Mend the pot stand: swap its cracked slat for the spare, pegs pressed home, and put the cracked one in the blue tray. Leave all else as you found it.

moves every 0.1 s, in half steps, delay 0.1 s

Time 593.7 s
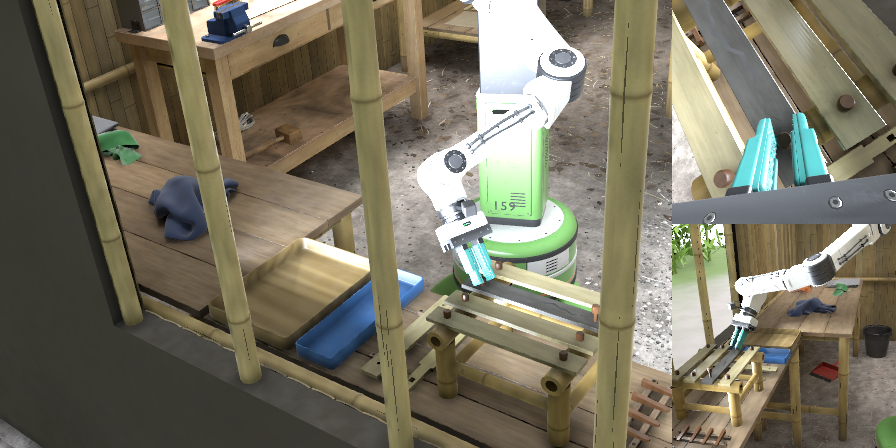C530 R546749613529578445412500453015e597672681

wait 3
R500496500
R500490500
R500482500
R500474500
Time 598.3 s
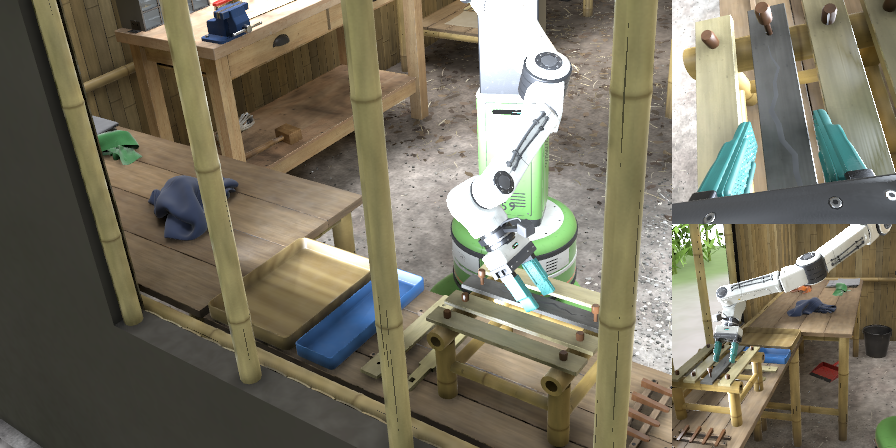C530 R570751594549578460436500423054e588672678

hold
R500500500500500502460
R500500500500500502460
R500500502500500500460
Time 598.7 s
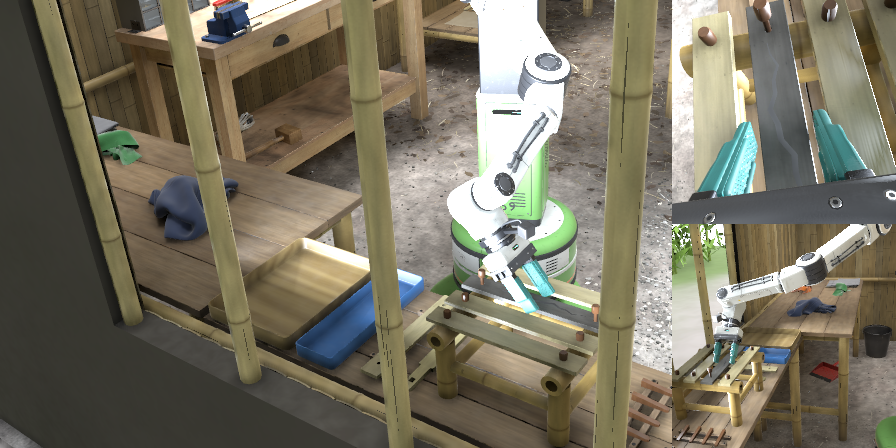C530 R570752594548578460436500423054e588672678

hold
hold
R500498500500500500460
R500498500500500500490
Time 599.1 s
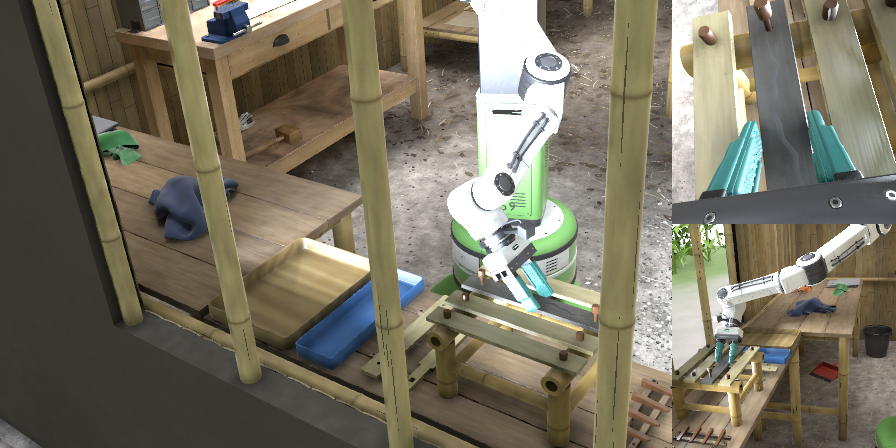C530 R570752594548578460436500423044e588672678

R500498500500500500490
R500498500500500500490
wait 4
R500494500
R500488500
R500474500
R500462502
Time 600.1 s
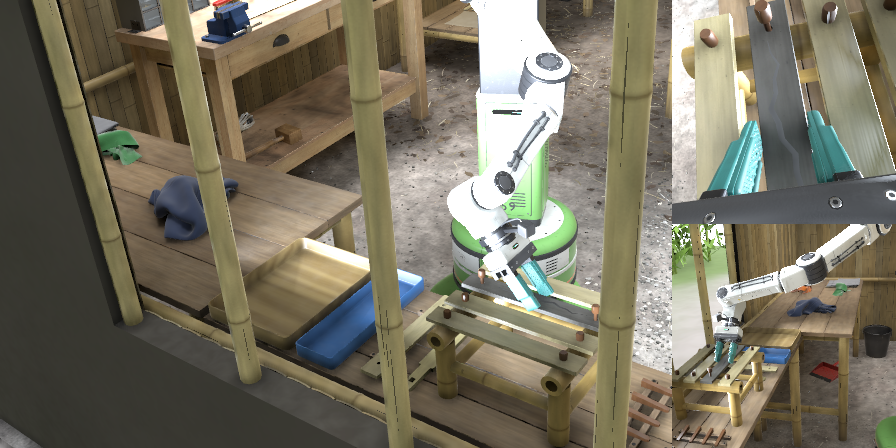C530 R570750594548578460436500423043e588672678

R500446502
R500436500
R500442500
R502458500
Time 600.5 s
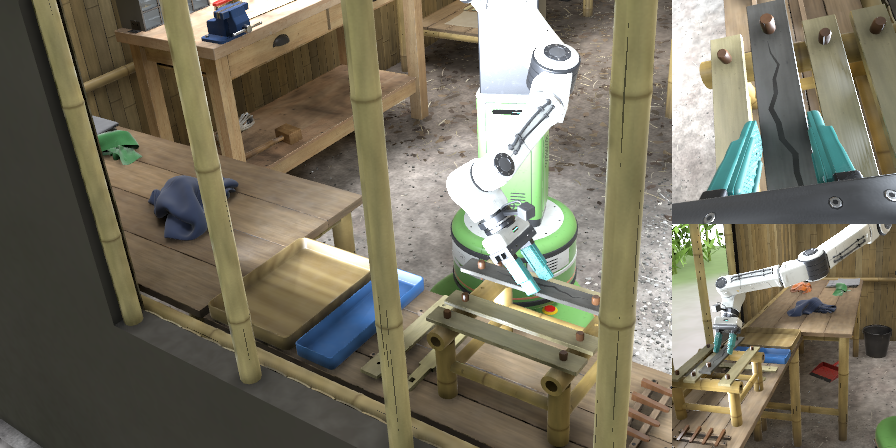C530 R570740594548578460436500423043e593667678

R500480500
R500492500
hold
hold
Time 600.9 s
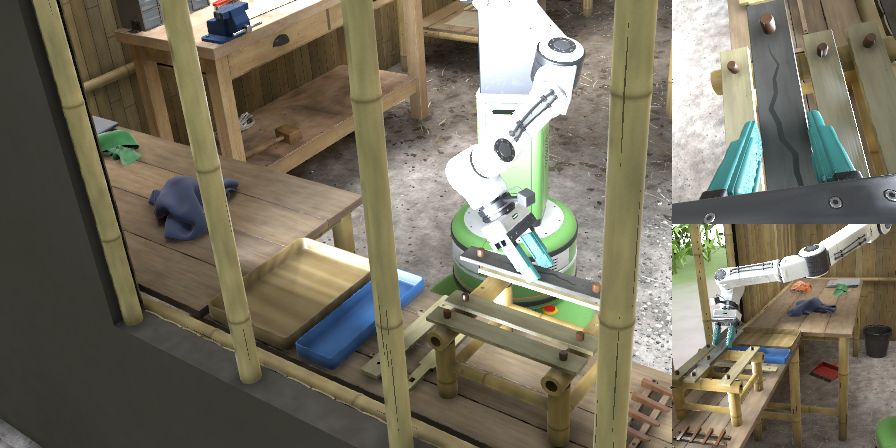C530 R570735594548578460436500423043e594664677

hold
R492498504500504500500
R482498509500508500500
R467498518500516500500e510494501
R455498525500526500500
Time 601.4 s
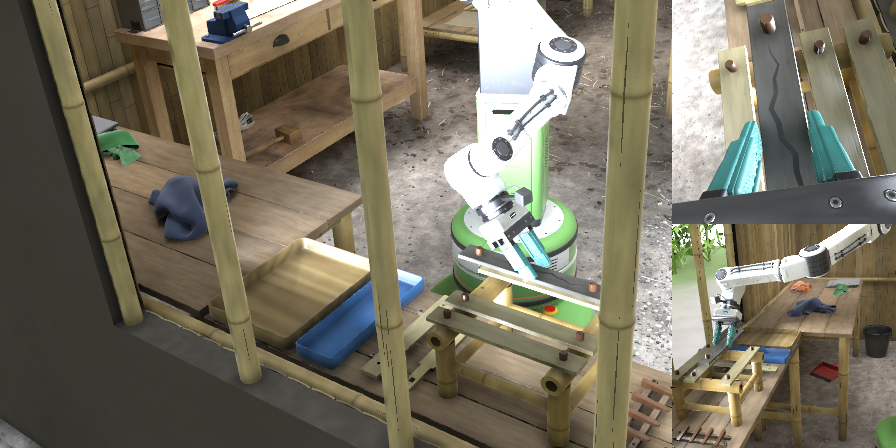C530 R568734595547578459434500425043e595664677

R446498531500532500500
R442498533502536500500
R440498532500538500500
R444498529500538500500
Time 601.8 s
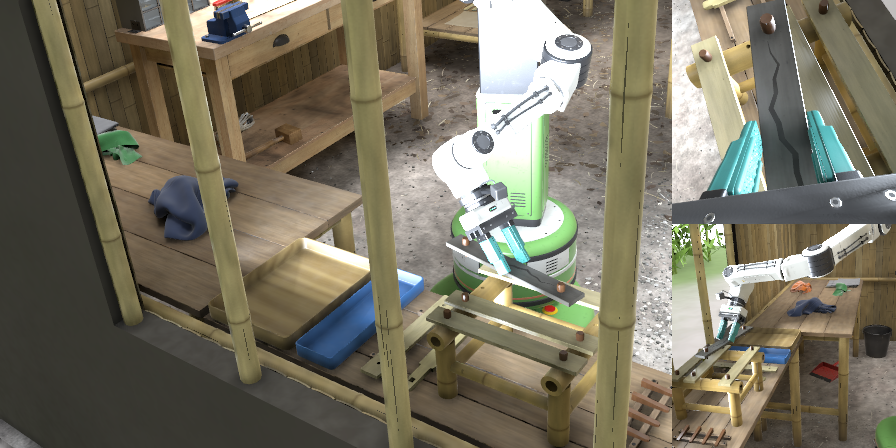C530 R557734601537578449419500442043e599664679

R446498529500538500500
R448498529500538500500
R449500527500538500500
R449500527500540500500
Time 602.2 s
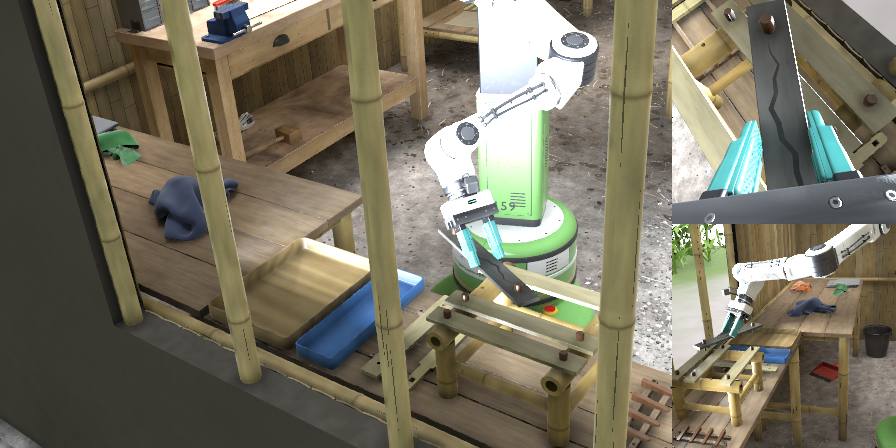C530 R545734607521578441406500467043e603663680

R450500529500538502500
R450500529500538502500e510488501
R448502529500538500500
R446500531500538500500
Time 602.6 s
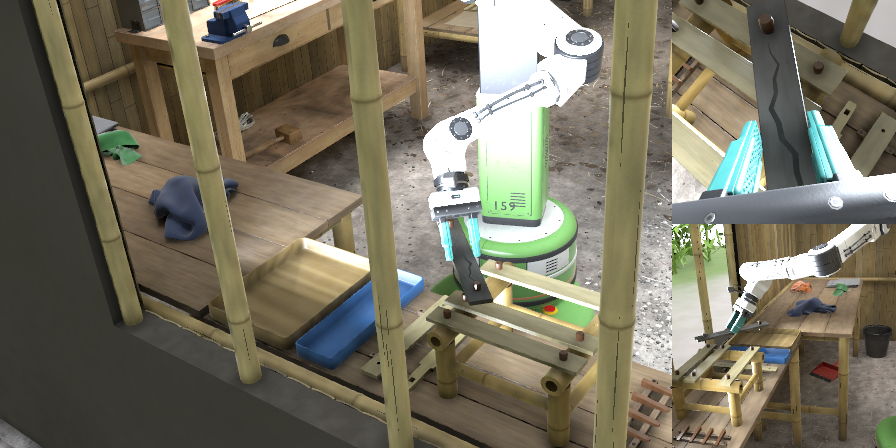C530 R534734614503578437400500495043e606662681

R444502533500538500500
R444502533500538500500
R440504538500540500500
R436504540500540500500
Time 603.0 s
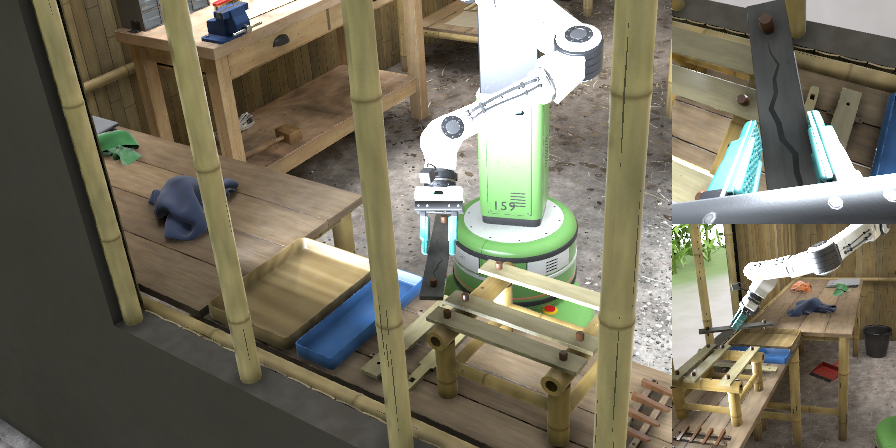C530 R523735620485578439403500523043e605660680

R432506542502538500500
R430506542502536500500
R434506540500534502500
R444506535500530502500
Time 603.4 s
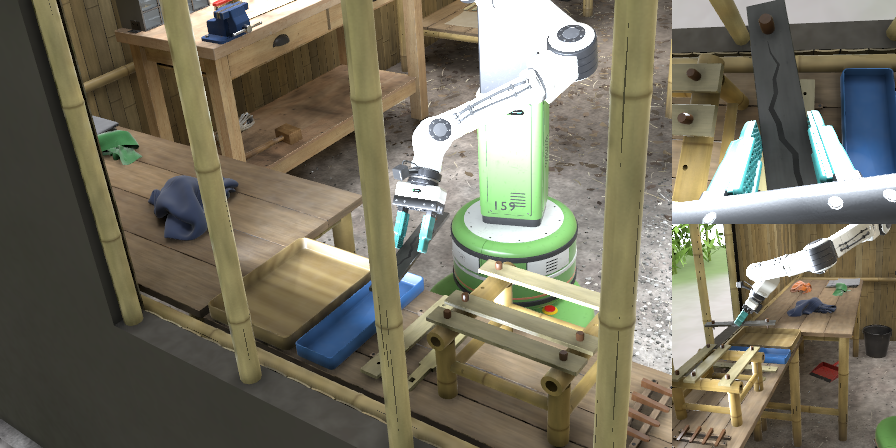C530 R508736629469578446413500550043e601659678

R459504526500522500500
R475500515500514500500
R488500509
hold
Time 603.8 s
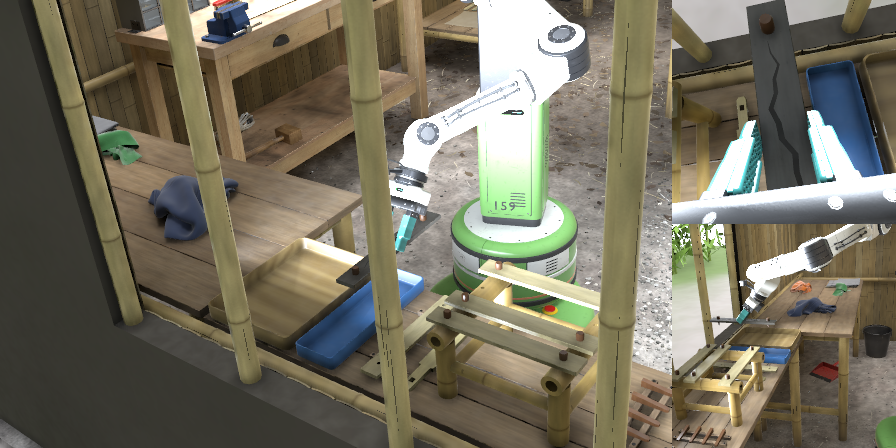C530 R499738635460578452423500564043e597658676

hold
hold
R492510508
R481524517
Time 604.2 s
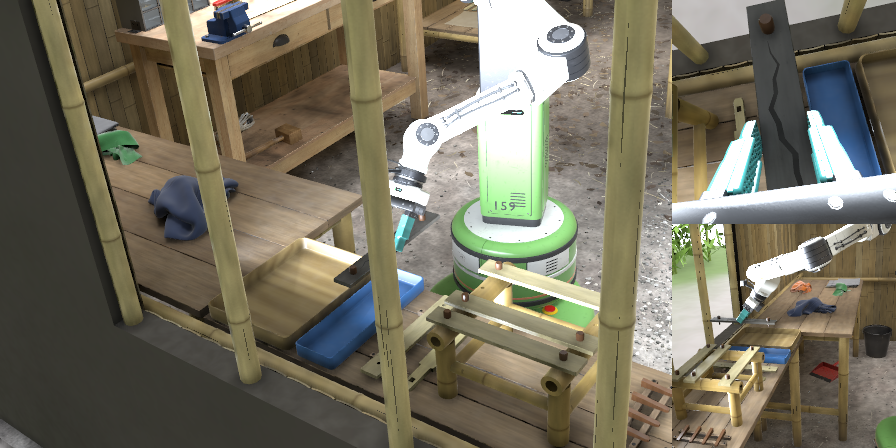C530 R499738635459578452424500564043e597658676

R466546528
R452564537498498500500
R444576543
R445580545500498500500
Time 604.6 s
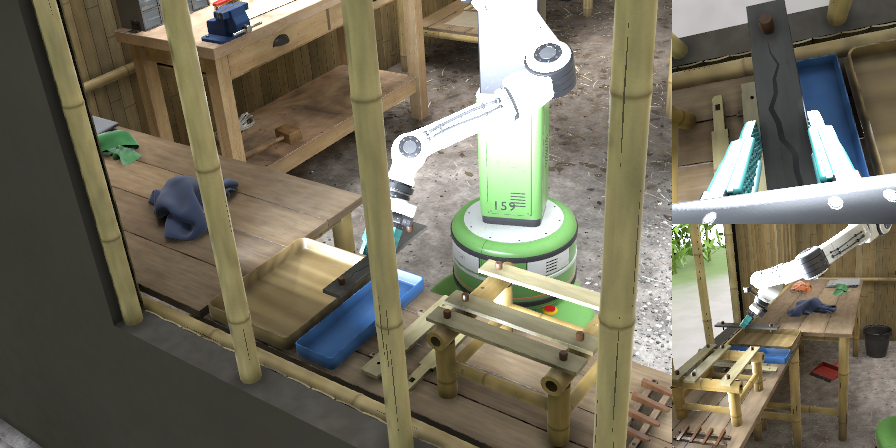C530 R490749642460578452423500564043e591667677

R452584543500498500500
R460588538500498500500
R474590528500498500500
R487590517
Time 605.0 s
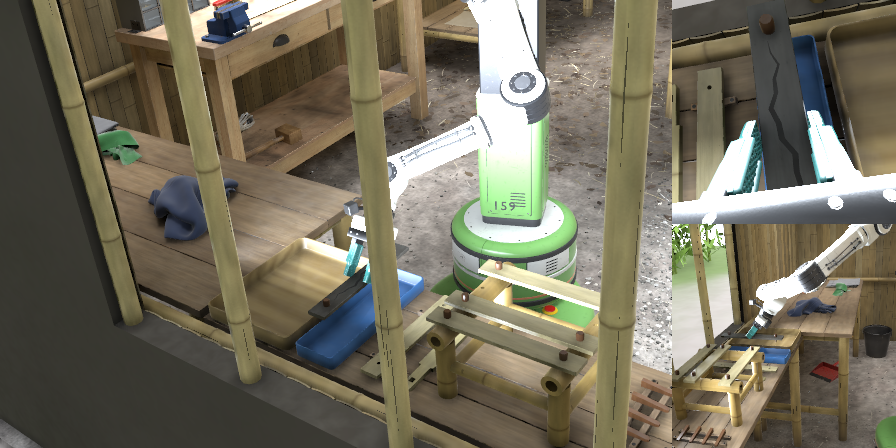C530 R481768650461578451422500563043e579681681

R496582506e476550529
R500570502
R500554500
R500540500
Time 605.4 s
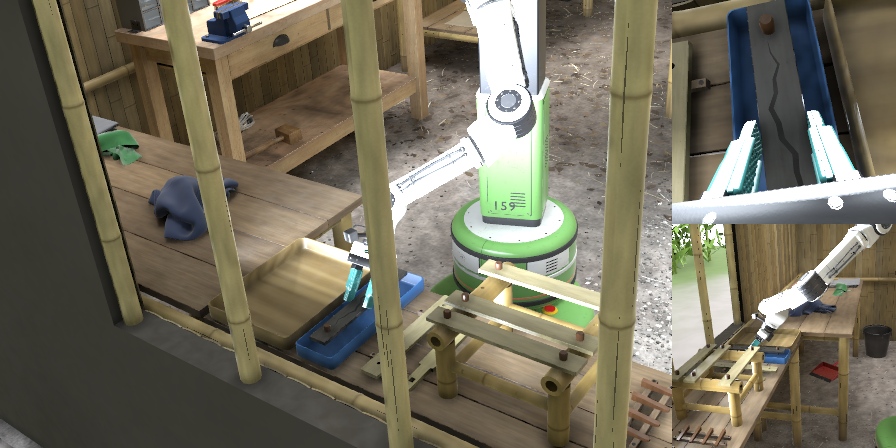C530 R480785652461578451422500563043e572692687

R502532500
R502526502
R500520502
R500512500
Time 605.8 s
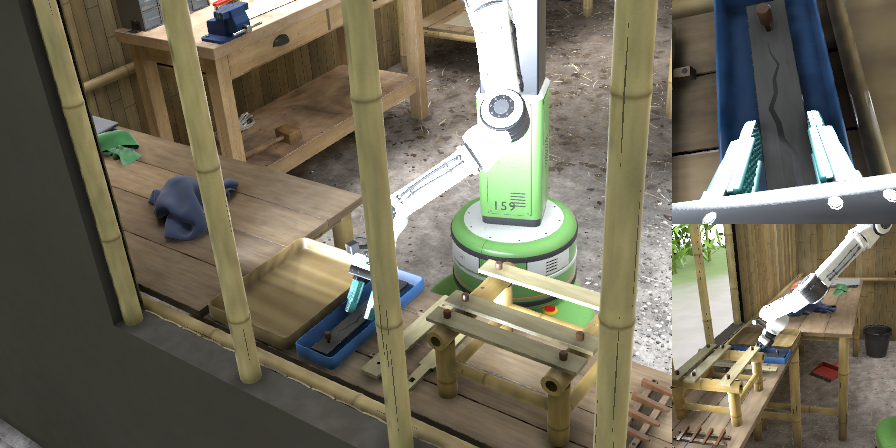C530 R480792652461578451422500563043e569695689

hold
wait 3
R500500500500500500514
R500500500500500500510
hold
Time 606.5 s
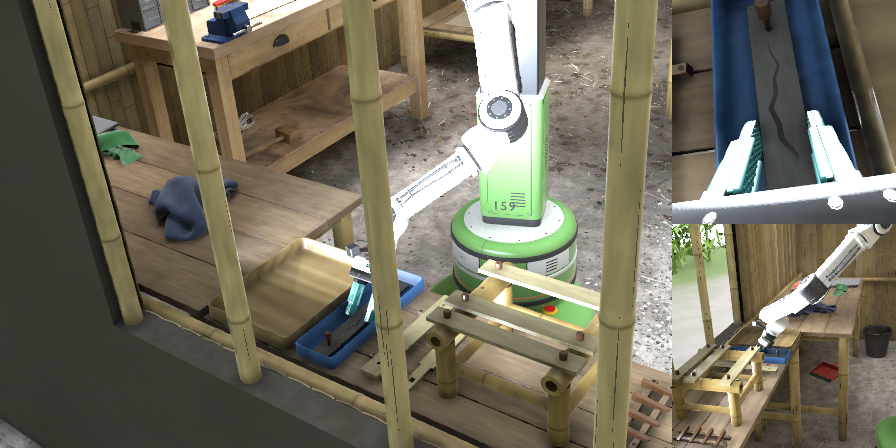C530 R480793652461578451422500563043e568696690

hold
hold
hold
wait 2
R500490500
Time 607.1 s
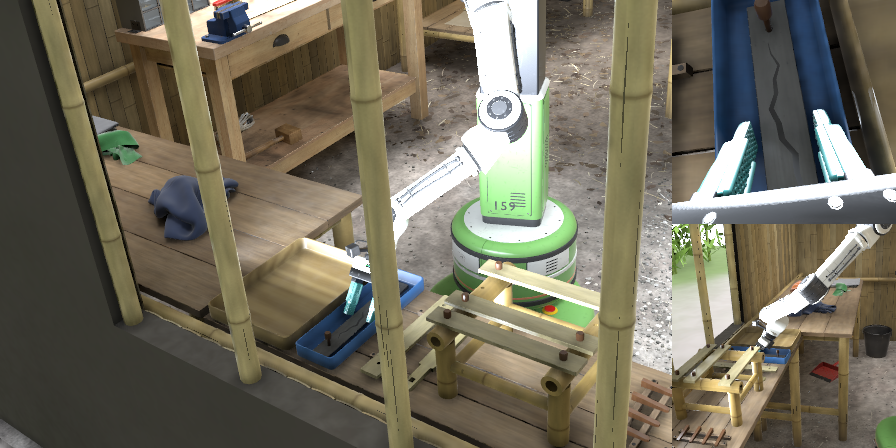C530 R480793652461578451422500563053e568696690

R500480500
R500464500
R504450498
R511440489
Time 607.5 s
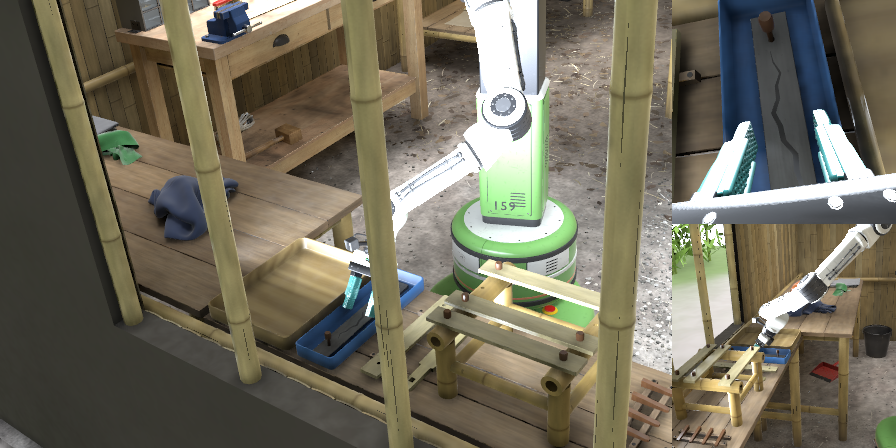C530 R480787652461578451422500563053e570694689

R521436479498500500500
R538444462498502502500
R553454449496502504500
R564466436496502504500
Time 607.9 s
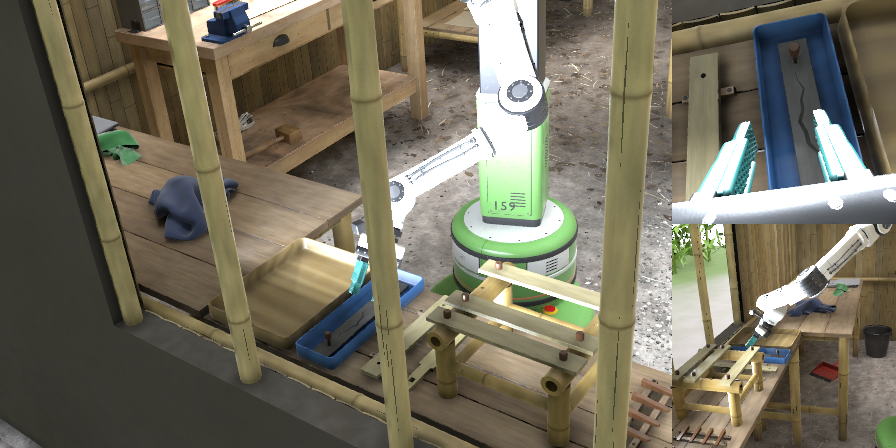C530 R486775645460577450422500563053e578686684

R566478434496502502500e547464489
R564486434496502502500e538470492
R555490445
R540492460498502502500
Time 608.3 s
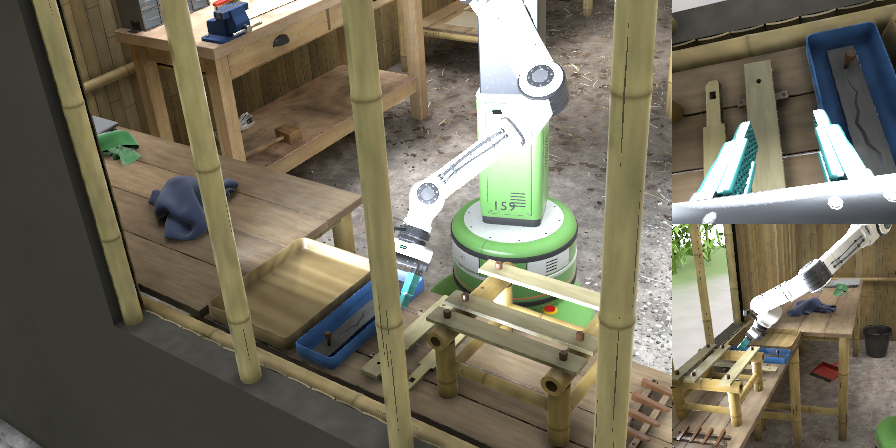C530 R499771632457574449423500564053e588679681

R525496477
R511498489
hold
R500500500
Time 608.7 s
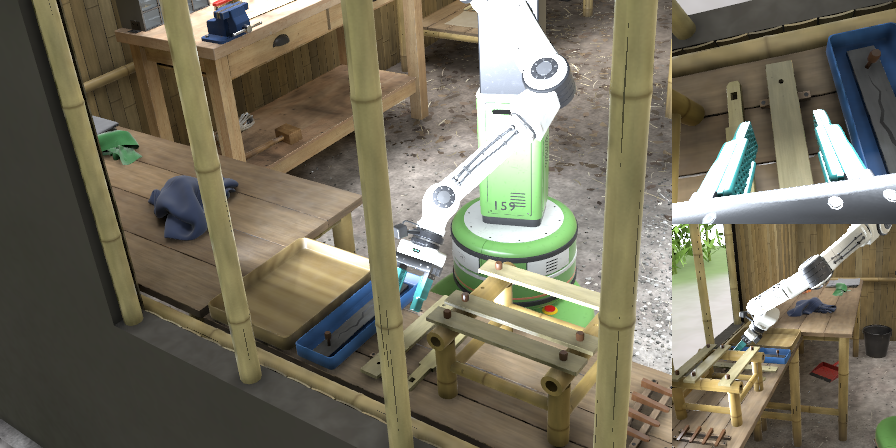C530 R504770627456574449424500565053e591674680

hold
R500502502
R502512504
R506524508504500498500
R511544511506500496500
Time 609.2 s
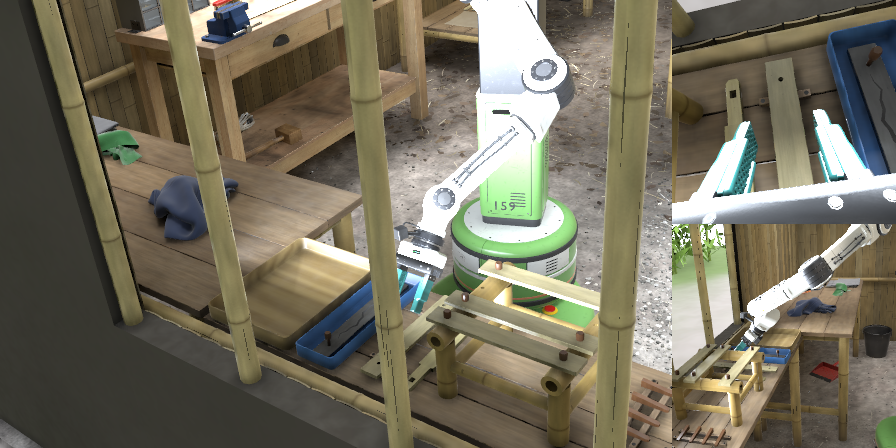C530 R504772628456574449424500565053e591675680

R511558513506500494500
R509560512
R504552504502500498500
R502544502
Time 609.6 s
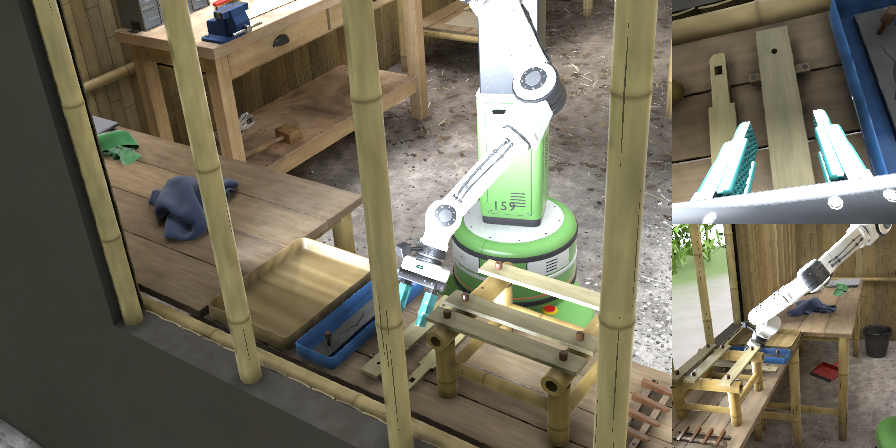C530 R506784630459577452424500565053e586679681

R500536502
R502526502
R500514500
R500506500
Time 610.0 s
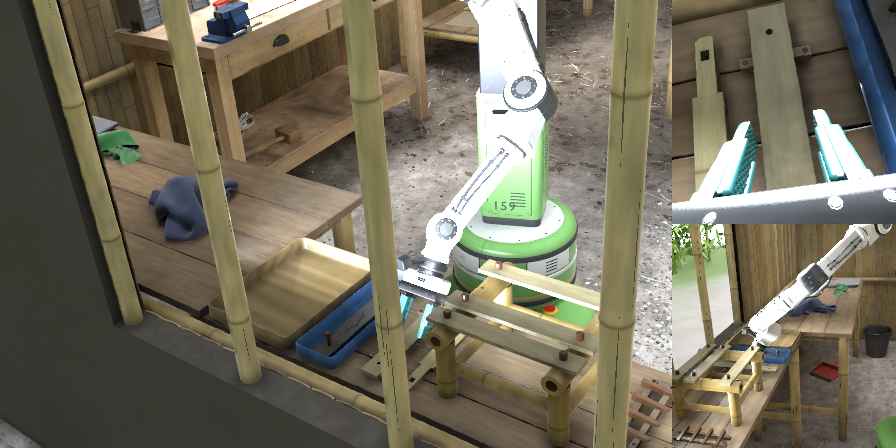C530 R507791630459577452424500565053e582683683

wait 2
R500498500500500500460
R500498500500500500460
R500500500500500500460
hold
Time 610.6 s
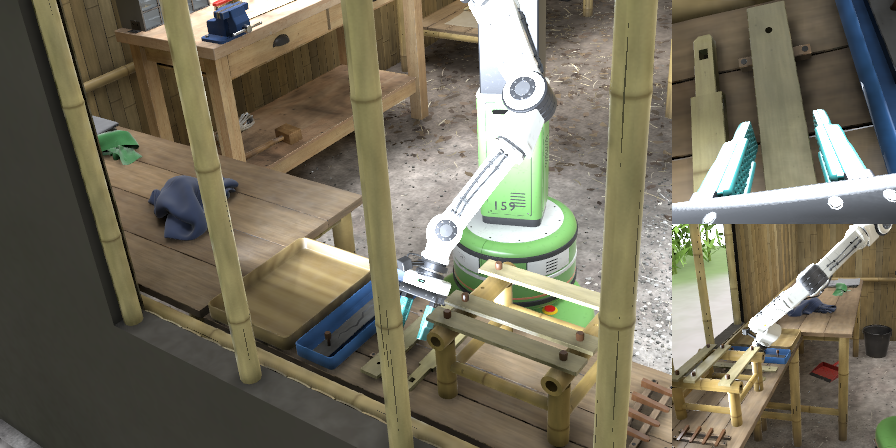C530 R506791630459577452424500565053e581684683

R500500502500500500460
R500498502500500500490
R500498500500500500490
R500498500500500500490
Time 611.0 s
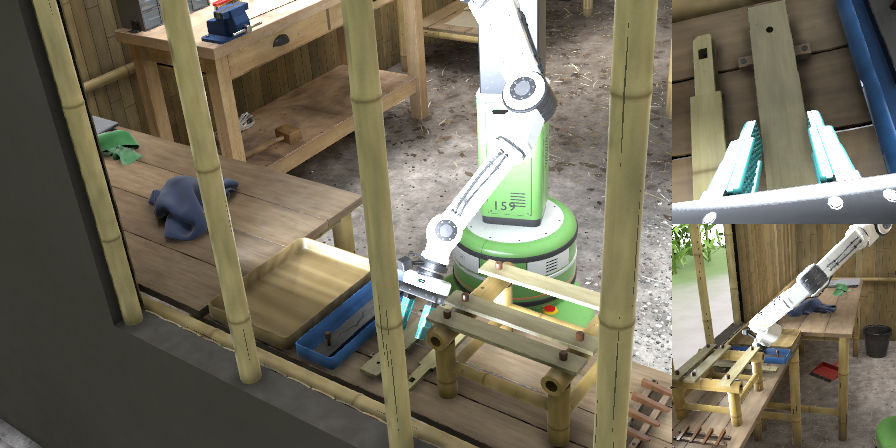C530 R506791630459577452424500565043e581684683

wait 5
R500492500
R500482500e512492497
R500464500e522482495
R500450500e525472491
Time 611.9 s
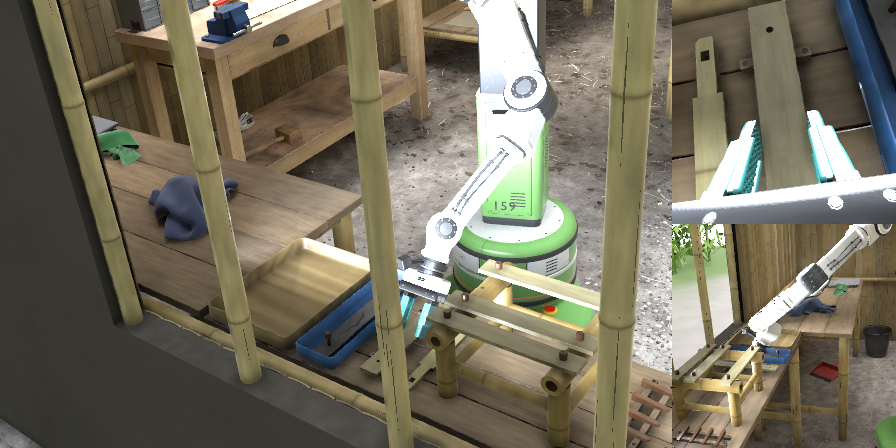C530 R506789630459578452424500565043e582683682

R500440498e527462486
R500440500e525462487
R500452502e522468491
R500466500e512478493
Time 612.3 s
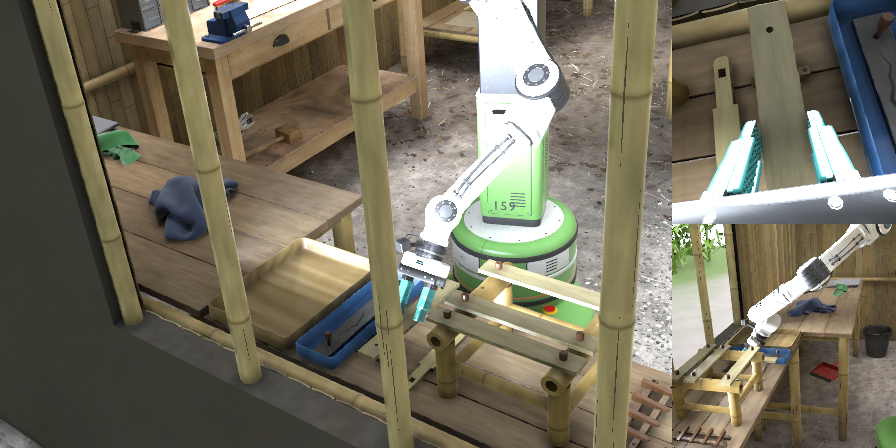C530 R506778630459578452424500565043e588676680

R498484500e504490496
Re500496498
hold
hold
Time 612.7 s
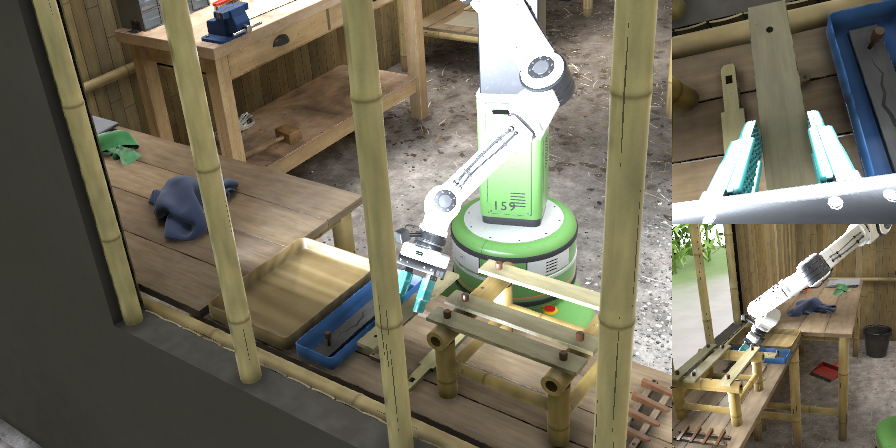C530 R506774630459578452424500565043e590673679

R500488500500496500500
R502472500500492500500
R508448496500482500500
R514428493500474500500e532486504
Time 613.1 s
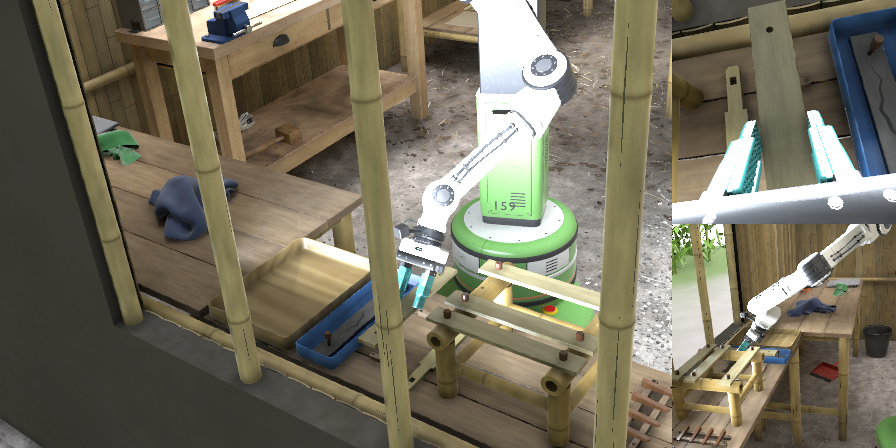C530 R507770630461578450421500561043e591672679

R519412489500468500500e532480502
R527406482500464500500e530472500
R537410478500462500500
R543418476500460500500
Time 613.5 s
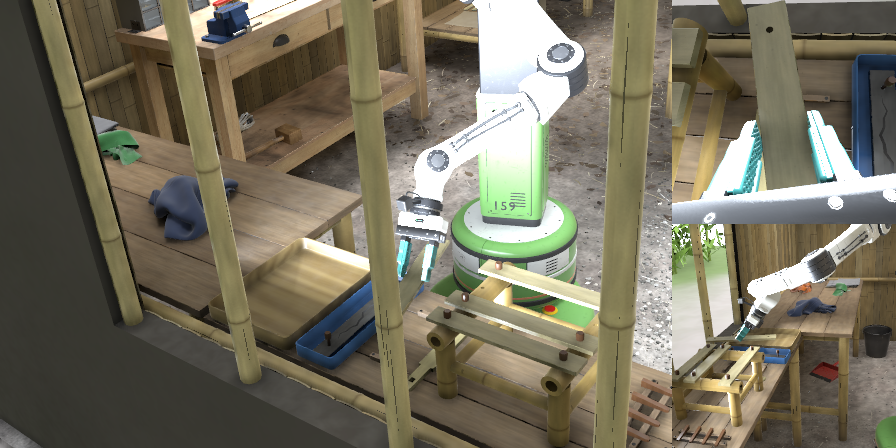C530 R512751627474578442408499540043e598668680

R550428471500460500500
R554438467500462500500
R560450462500462500500
R564462462500462498500
